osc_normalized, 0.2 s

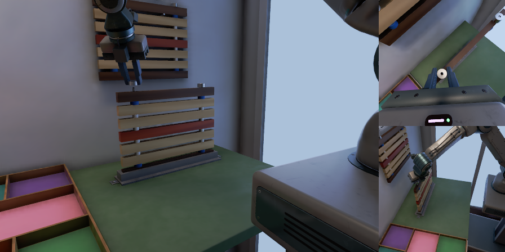R 615 271 295, 42 -28 -87, -56 -83 0, 24. Base. Camera -103 461 315, 87 -45 -21, -46 -89 -1

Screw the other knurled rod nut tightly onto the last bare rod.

[-0.001, -0.003, -0.008, 0.000, 0.000, 0.000, 0.65, 0.000, 0.000, 0.000]
